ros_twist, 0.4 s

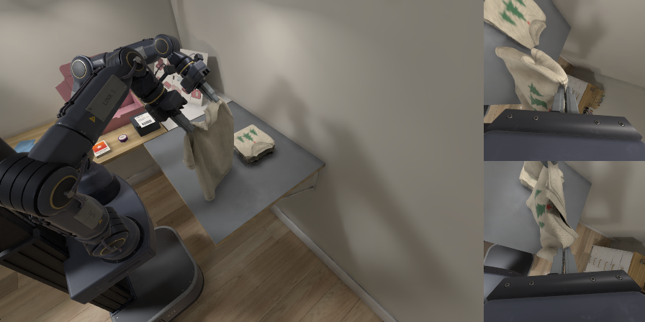R 410 -182 1161, 38 -23 -90, 40 -83 38, 3. L 558 -98 1157, 26 -66 -70, 32 -63 71, 3. Base. Camera 225 -729 1582, 38 57 -73, 79 -61 -7

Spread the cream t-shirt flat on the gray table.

right_twist: {linear: {x: -0.010, y: -0.030, z: -0.061}, angular: {x: 0.13, y: -0.02, z: -0.65}}
right_gripper: {position: 0.001}
left_twist: {linear: {x: 0.030, y: -0.140, z: -0.062}, angular: {x: -0.10, y: -0.10, z: -0.62}}
left_gripper: {position: 0.000}
cmd_vel: {linear: {x: 0.000, y: 0.000}, angular: {z: 0.000}}
